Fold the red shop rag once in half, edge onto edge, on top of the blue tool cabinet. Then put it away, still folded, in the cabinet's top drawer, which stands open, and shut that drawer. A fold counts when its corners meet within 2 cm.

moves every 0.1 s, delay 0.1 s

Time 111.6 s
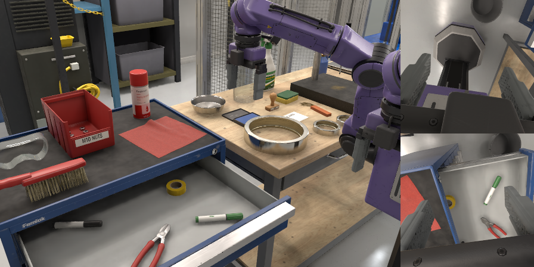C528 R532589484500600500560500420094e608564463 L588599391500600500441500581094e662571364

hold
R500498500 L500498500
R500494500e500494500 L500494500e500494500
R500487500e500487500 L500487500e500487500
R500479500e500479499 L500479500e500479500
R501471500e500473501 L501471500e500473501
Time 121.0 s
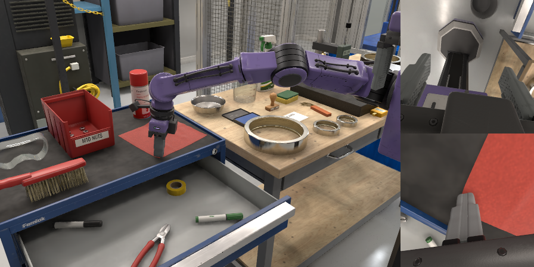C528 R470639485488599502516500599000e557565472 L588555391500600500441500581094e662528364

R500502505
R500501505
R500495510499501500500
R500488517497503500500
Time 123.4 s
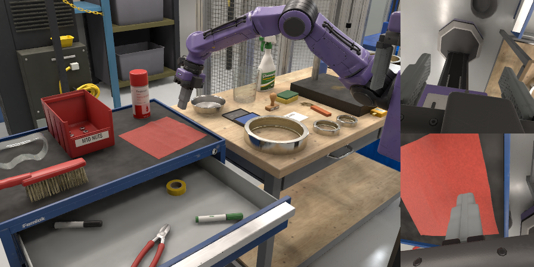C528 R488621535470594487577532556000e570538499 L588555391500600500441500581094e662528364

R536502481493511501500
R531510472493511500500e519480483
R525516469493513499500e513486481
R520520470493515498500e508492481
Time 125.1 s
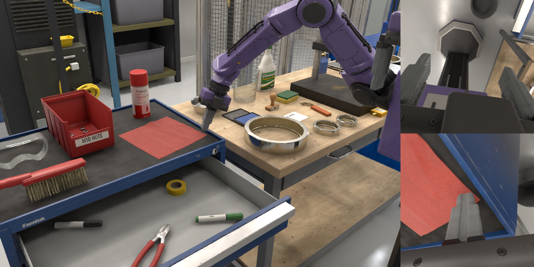C528 R504634520467593484592536517000e576531491 L588555391500600500441500581094e662528364

R474473472510476496508
R468480465512469496500
R464489459513464495511
R463497458513461495500
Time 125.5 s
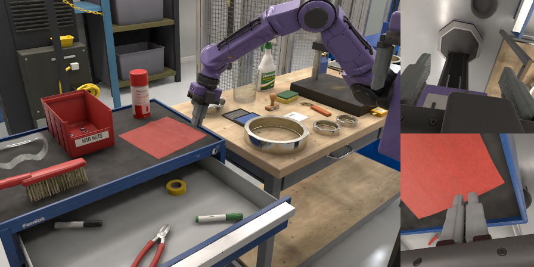C528 R497627512474596486586529542006e575533484 L588555391500600500441500581094e662528364

R462500457512459495511e478529487
R462501457512459496500e476532488
R462501457512459496503e475536489
R461504456512459495500e473543493
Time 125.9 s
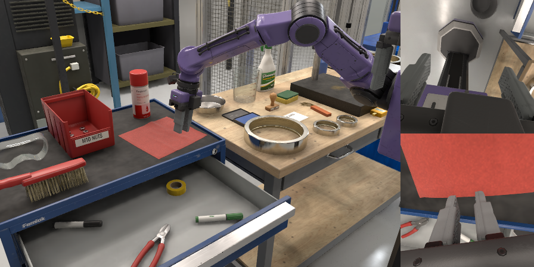C528 R485627499485598490562517577026e568541480 L588555391500600500441500581094e662528364

R461508456511460494500e470553498
R464515460509465494500e470561503
R470520467506472495500
R480523479504482497500
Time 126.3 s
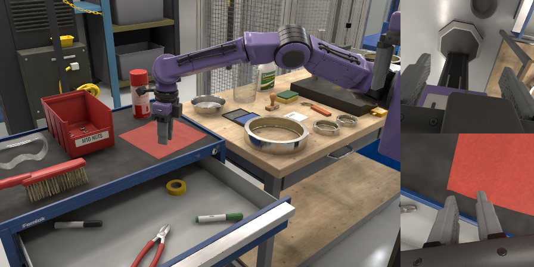C528 R473629486494600497526504596026e559555478 L588555391500600500441500581094e663528364

R489522489
R496516496
hold
hold
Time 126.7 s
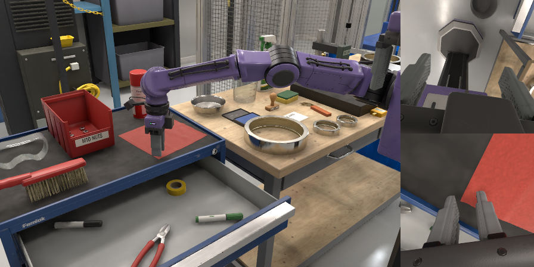C528 R469636482496600499515501599026e555568480 L588555391500600500441500581094e662528364

hold
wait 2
R500500500
R500502499
R501505499
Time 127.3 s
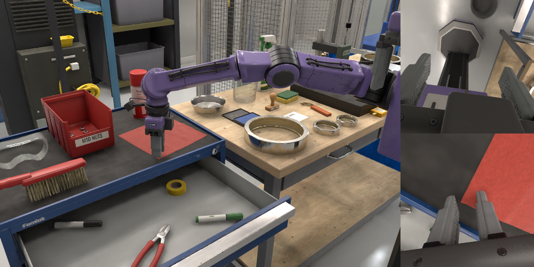C528 R469636482496600499515502599026e555569480 L588555391500600500441500581094e662528364

R501507499
R501508499
R501508499
R501508500
